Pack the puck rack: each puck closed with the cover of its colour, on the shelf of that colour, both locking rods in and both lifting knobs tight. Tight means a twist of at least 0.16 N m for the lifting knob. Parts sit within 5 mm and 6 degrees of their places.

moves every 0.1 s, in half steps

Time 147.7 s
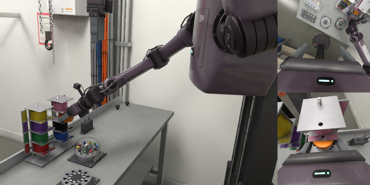C517 R420617514430564530540500592076e528544542 L470519442500600500501500600110e533434387

R503496497
hold
hold
hold
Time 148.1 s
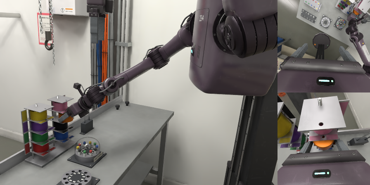C517 R420617514430564530540500592076e528544542 L470519442500600500501500600110e533434387

R520496492500500500484
R537494483
R544494481
R539494483
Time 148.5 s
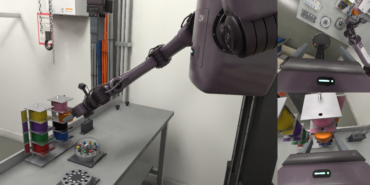C517 R427616511430565530539500592074e531543544 L470519442500600500501500600110e533434387

R523496489
R508498494
hold
R501498498500500500480
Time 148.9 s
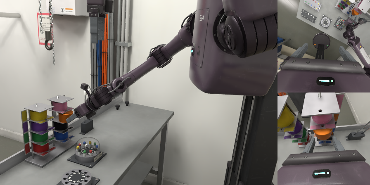C517 R429616510430564530540500592060e532543545 L470519442500600500501500600110e533434387

hold
hold
hold
R500498500
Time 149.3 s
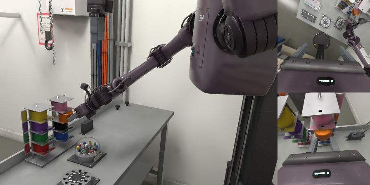C517 R429616510430565530540500592040e532543545 L470519442500600500501500600110e533434387

R485498506
R468498513
R461498517
R463496515
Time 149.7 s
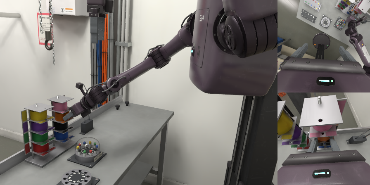C517 R422616513430565530540500592040e530543543 L470519442500600500501500600110e533434387

R479496506
R496498501
hold
hold
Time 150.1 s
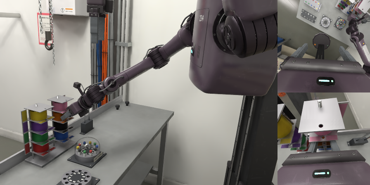C517 R420616514430565530540500592040e528544542 L470519442500600500501500600110e533434387

R530496485
R562496472502500501496
R585496467501498504500
R593492467497494509500
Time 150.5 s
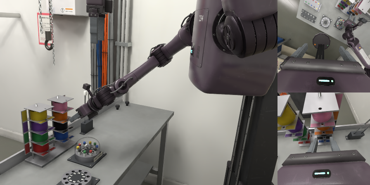C517 R431616509429564530539501592040e533542546 L470519442500600500501500600110e533434387

R593480486486484518500
R585468511472480529500
R568458543455492523500
R548450566439510512500
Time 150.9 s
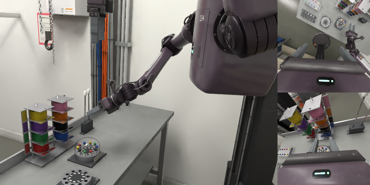C517 R450608514417556508530531590036e546529558 L470519442500600500501500600110e533434387

R531450578430526500500
R519454582427538493500
R509458581428546489500
R504460577430554488500
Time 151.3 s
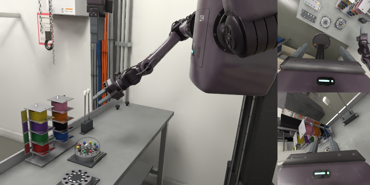C517 R454599532422562500554568549036e558509565 L470519442500600500501500600110e533434387

R500466571433558486500
R496470564437562488500
R490472556440566491500
R486474550442568491500
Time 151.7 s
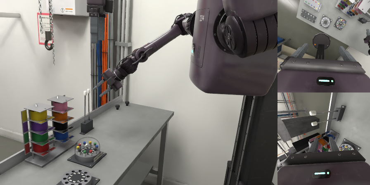C517 R452593544428569504568572491036e562502565 L470519442500600500501500600110e533434387

R484476543443568494500
R482480536445570495500
R480482529449572496500
R478482522451574496500
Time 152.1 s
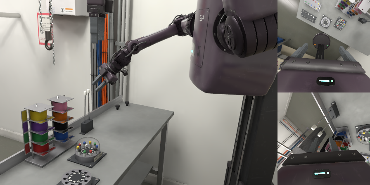C517 R448589553435575511550553431036e560504565 L470519442500600500501500600110e533434387

R476484515450576498500
R475486511454576500500
R473486506456578500500e447534489
R472488501458576501500e443528488
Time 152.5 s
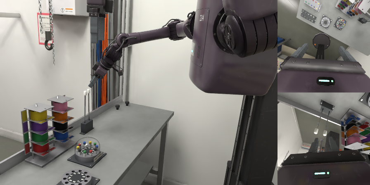C517 R442586557444581518499521402036e551510564 L470519442500600500501500600110e533434386

R475490498464566501500e444530484
R482492498472556501500e454526485
R492496498485532501500
R501494498496510501500
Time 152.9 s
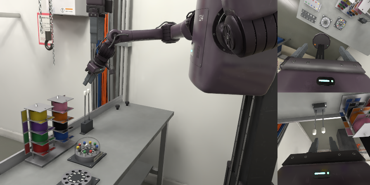C517 R437585556451585521461500408036e543515561 L470519442500600500501500600110e533433386

R504496499
hold
hold
hold
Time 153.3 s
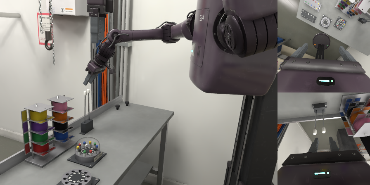C517 R437585557452585521460500408036e543515561 L470519442500600500501500600110e533433386

hold
hold
R496518499
R491538501
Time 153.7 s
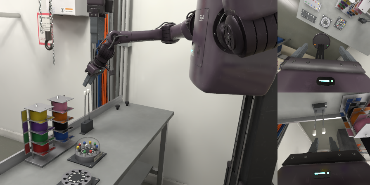C517 R436588557452585521460500408036e542515561 L470519442500600500501500600110e533434386

R489546503
R489542503
R489538503
R493534502
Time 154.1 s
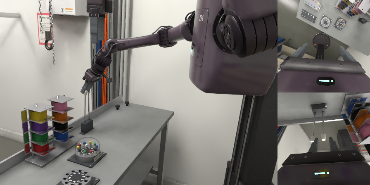C517 R433598558452585521460500408036e539519559 L470519442500600500501500600110e533434386

R498518499
R501502498
hold
R503496499500500500464
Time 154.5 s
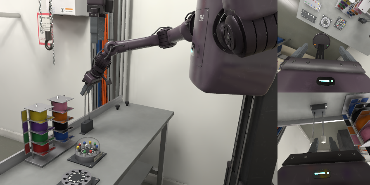C517 R433600558452585521460500408036e539521559 L470519442500600500501500600110e533433386

hold
hold
hold
R503498497
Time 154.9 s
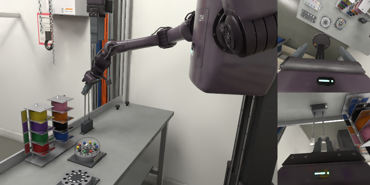C517 R433600558452585521460500408015e538521559 L470519442500600500501500600110e533434386

hold
hold
hold
hold
R503468499
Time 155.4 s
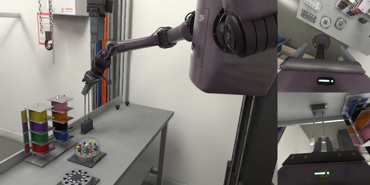C517 R433600558451585521460500408015e539521559 L470519442500600500501500600110e533433386

R503436499
R503410499
R508402494
R528410486
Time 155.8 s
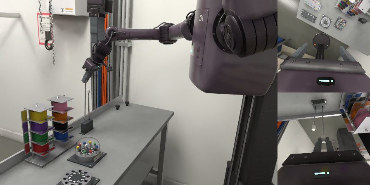C517 R434580558451585521460500408015e540516560 L470519442500600500501500600110e533433386

R550428476
R572458467
R586484461
R580498463
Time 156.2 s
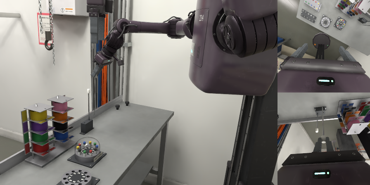C517 R450573551451585521460500408015e551509564 L470519442500600500501500600110e533434386

R562500470
R533500482
R511500491
hold
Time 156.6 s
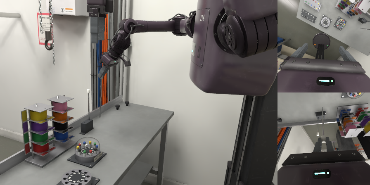C517 R456573548452585521460500408015e556505565 L470519442500600500501500600110e533434387

hold
hold
B501502507
B502506518
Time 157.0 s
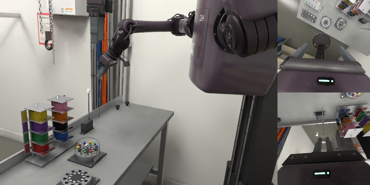C517 R454573546451585520462500408015e555505564 L470519441500600499499501600110e533434386

B503511531
R499496491 B505516543
R499496491502502501500 B506520553
B506522561
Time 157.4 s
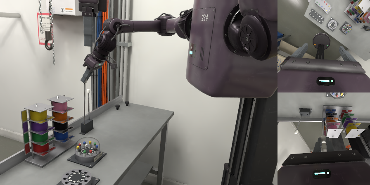C517 R437573519449585514474500403015e537505554 L467519417500600500485500599110e538434374

B507524568
B507526572
B507527574
R506496500 B507526574
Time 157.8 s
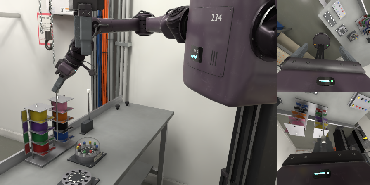C517 R419573474447585502496500400015e510505530 L471519381500600500464500593110e549433355

B507525572
B506524567
B506522560
B506518550
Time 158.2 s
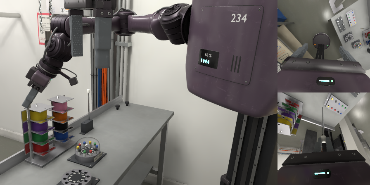C517 R412573435448585493514500401015e489505503 L480519353500600500448500585110e564434339

B505514539
B503510528
B501505516
hold
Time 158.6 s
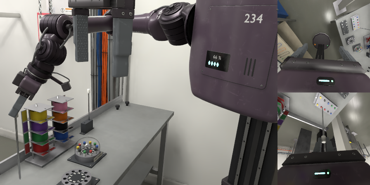C517 R412573415448585488523501403015e481505490 L487519339500600500440500580110e571434334

hold
hold
hold
hold
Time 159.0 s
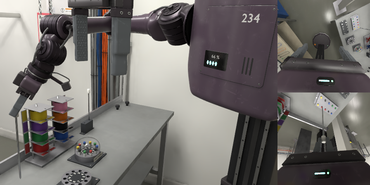C517 R411573416448585488523500403015e481505490 L486519341501600500440501580110e571434334

hold
hold
hold
hold
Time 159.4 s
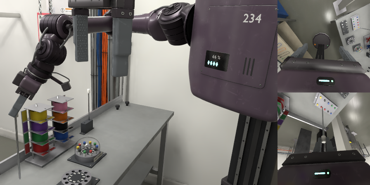C517 R411573415448585488523500403015e481505490 L487519340500600500440500580110e571434334

hold
R501480521
R500460546
R500446565500502500500
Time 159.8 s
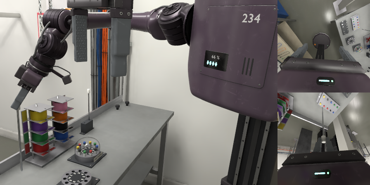C517 R411569420448585488523500403015e485501493 L486519340501600500440500580110e571434334

R500440578500504500500
R497436581500506500500
R497436581
R495440578500504500500
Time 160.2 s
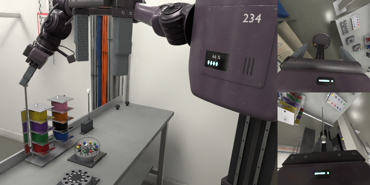C517 R410556438448585490520500402015e496491499 L487519340500600500440500580110e571434334

R495438578500506500500
R495438578
R497438581500504500500
R498440583499506502500
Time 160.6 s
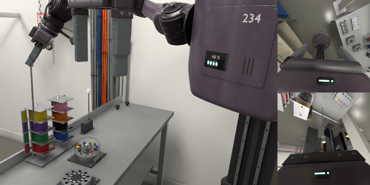C517 R407541458448585491516500401015e506485503 L487519340501600500440500580110e571434334

R497442585
R497450587500506500500e520494504
R497464587500506500500
R496490577502504501500
